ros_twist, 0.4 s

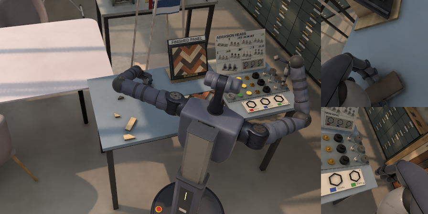R 572 -254 361, 0 0 -100, 100 0 0, 96, tips 15 -12 123, 21 106 124, 4 106 125, -13 107 122, -28 104 102. L 432 592 20, 0 0 -100, -99 12 0, 33, tips 15 -22 125, 24 -70 126, 7 -70 125, -10 -40 66, -21 -39 60. Base. Camera -1034 -210 1530, 63 29 -72, 47 -88 5

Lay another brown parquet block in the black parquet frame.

right_twist: {linear: {x: 0.000, y: 0.000, z: 0.000}, angular: {x: 0.00, y: 0.00, z: 0.00}}
right_gripper: {position: 0.096}
right_thumb: {thumb_x: 0.000, thumb_y: 0.000, thumb_z: 0.000}
right_index: {index_x: 0.000, index_y: 0.000, index_z: 0.000}
right_middle: {middle_x: 0.000, middle_y: 0.000, middle_z: 0.000}
right_ring: {ring_x: 0.000, ring_y: 0.000, ring_z: 0.000}
right_little: {little_x: 0.000, little_y: 0.000, little_z: 0.000}
left_twist: {linear: {x: 0.003, y: -0.002, z: 0.034}, angular: {x: 0.00, y: -0.01, z: 0.02}}
left_gripper: {position: 0.016}
left_thumb: {thumb_x: 0.004, thumb_y: -0.035, thumb_z: -0.009}
left_index: {index_x: -0.002, index_y: 0.013, index_z: -0.003}
left_middle: {middle_x: -0.002, middle_y: 0.010, middle_z: -0.005}
left_ring: {ring_x: 0.000, ring_y: 0.000, ring_z: -0.008}
left_little: {little_x: 0.000, little_y: 0.000, little_z: -0.007}
cmd_vel: {linear: {x: 0.000, y: 0.000}, angular: {z: 0.000}}
